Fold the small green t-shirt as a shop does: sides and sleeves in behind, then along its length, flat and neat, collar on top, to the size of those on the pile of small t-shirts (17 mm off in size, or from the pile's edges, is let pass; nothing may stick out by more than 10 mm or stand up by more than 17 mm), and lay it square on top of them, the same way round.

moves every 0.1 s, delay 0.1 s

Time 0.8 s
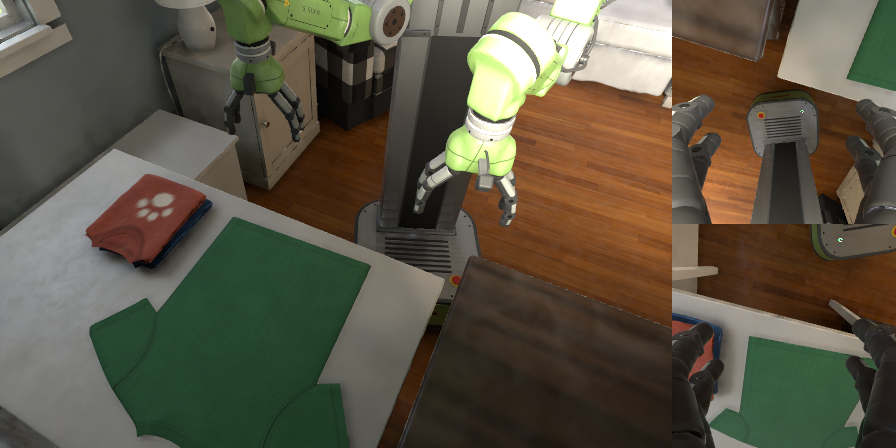C550 R464632424500600500598500481116t518433647i518565647m482565647r482435647e522597469 L551627369500600499403500522116t518567647i518434647m482434647r482566647e593594425

R487493487500508500500t500504500i500496500m500496500r500504500 L492486536501511500500t500492500i500507500m500507500r500493500
R489492486499509500500t500505500i500495500m500495500r500505500 L492487538501512500500t500495501i500503501m500503501r500497501
R492492485499510500500t500509500i500491500m500491500r500509500 L491488540501511500500t500493502i500513502m500513502r500487502
R495490485500510501500t500509500i500496500m500496500r500504500 L490490541501510500500t500501500i500502500m500502500r500498500
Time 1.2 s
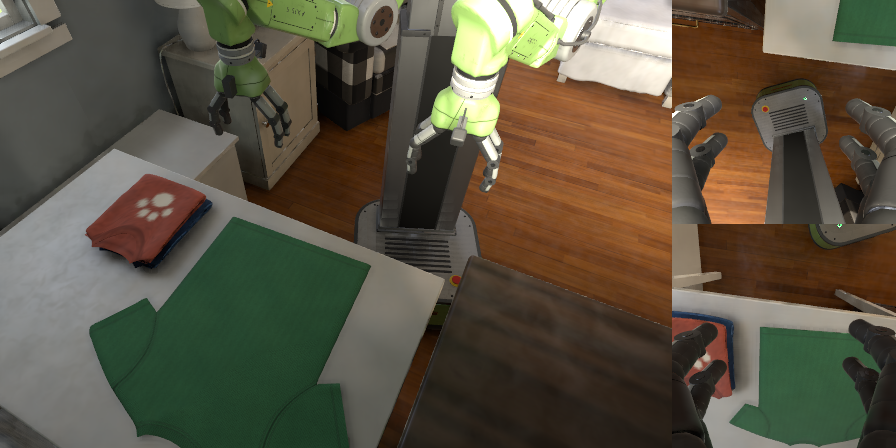C550 R459630418501600500595499468107t518438647i518561647m482561647r482439647e515595463 L547622384500600499407500538103t518559647i518440647m482440647r482560647e596588436

R498490486500510501500t500508500i500495500m500495500r500505500 L490491542500509500500t500496499i500507499m500507499r500493499
R500490486499510501500t500506500i500495500m500495500r500505500 L490492543500509500500t500493498i500507498m500507498r500493498
R503489486499510500500t500506500i500490500m500490500r500510500 L490492543501509500500t500491499i500509499m500509499r500491499
R505488487499510500500t500506500i500495500m500495500r500505500 L490493542501508500500t500491500i500511500m500511500r500489500
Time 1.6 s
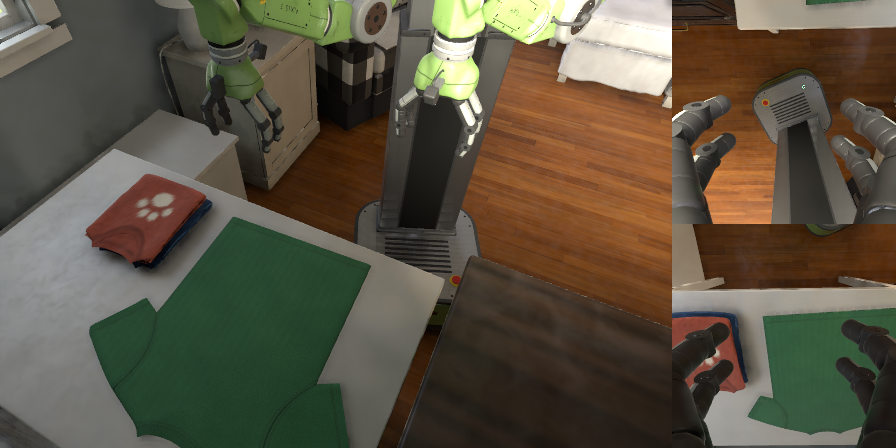C550 R458626411500600500589500454090t518448647i518554647m482554647r482445647e511592460 L542619402500600499413501550087t518553646i518449647m482449647r482551647e599585445

R507488487500509500500t500506500i500495500m500495500r500505500 L489494541501508500500t500492500i500512500m500512500r500488500
R508488488500509500500t500505500i500495500m500495500r500505500 L490495540501508500500t500493500i500510500m500510500r500490500
R510488489499509500500t500505500 L491495538501507500500t500494500
R512488490499508500500t500504500i500495500m500495500r500505500 L492496536501506501500t500493500i500505500m500505500r500495500
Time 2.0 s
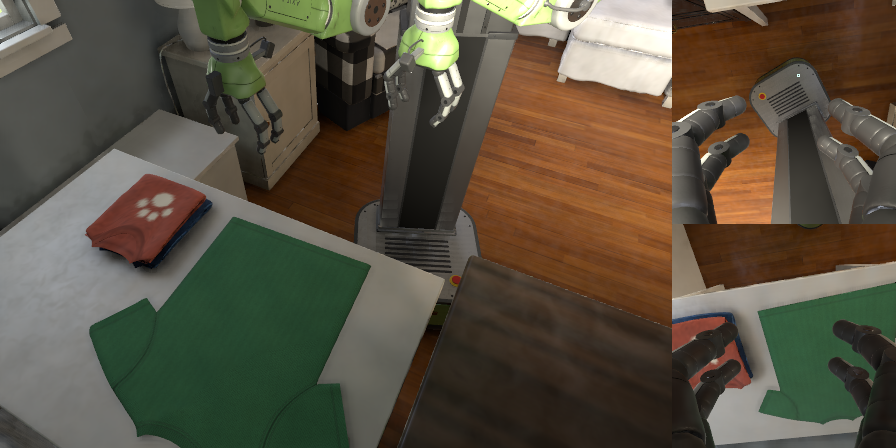C550 R460621405500600500582500442076t518455647i518547647m482547647r482452647e510587457 L538616419500600499420501560066t518543646i518462647m482462647r482538647e601582452

R513488490500507500500t500507500i500495500m500495500r500505500 L492497534500506501500t500490500i500505500m500505500r500495500
R513489491500507500500i500495500m500495500r500505500 L493498531500506500500t500490500i500505500m500505500r500495500
R512491493500506500500i500495500m500495500r500505500 L493498528501505500500t500490500i500505500m500505500r500495500
R511491494499505500500i500495500m500495500r500505500 L494499524501505500500t500495500i500505500m500505500r500495500e500495505
